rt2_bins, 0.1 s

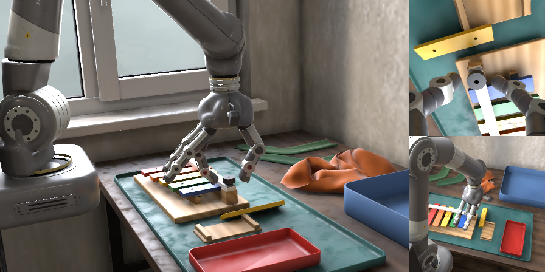R 424 -117 846, 0 0 -100, -96 28 0, 42, tips 0 -34 176, 30 125 157, 0 31 178, -30 125 157. Camera 22 -1067 1197, 34 91 -25, 93 -36 -5

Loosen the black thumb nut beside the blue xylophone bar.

0 128 128 128 128 128 128 186 128 129 128 128 128 128 128 128 128 128 128 128
